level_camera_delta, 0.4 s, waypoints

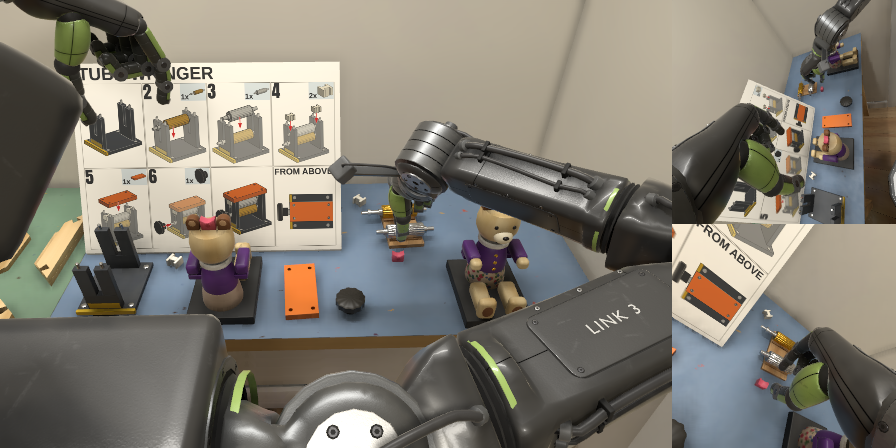R 100 473 591, 4 100 5, -1 -5 100, 10, tips 15 29 124, 15 64 126, 6 43 74, -10 40 66, -21 39 59. L -224 225 492, 0 100 0, -80 0 -60, 43, tips 15 -7 124, 15 -86 125, 6 -43 74, -10 -41 65, -21 -39 60. Camera 546, 0 62 78, 100 0 0

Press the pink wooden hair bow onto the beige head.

R500533500500500500501t500500500i500500500m500500500r500501499l501499499 L500500499500501500501t500500500i500499500m500500500r500500500l500500500
